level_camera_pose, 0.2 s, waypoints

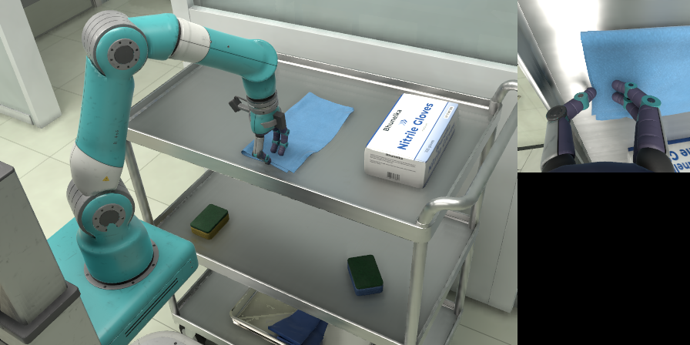R -44 741 976, 5 100 6, 60 -8 80, 20, tips 0 -17 121, 10 17 122, -10 17 122. Camera 1604, -6 63 78, 100 10 0
R489685494505600506560492580020t500500500i500500500m500500500

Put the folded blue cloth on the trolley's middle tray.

R489686494506600508559490580011t500505499i500495499m500495499
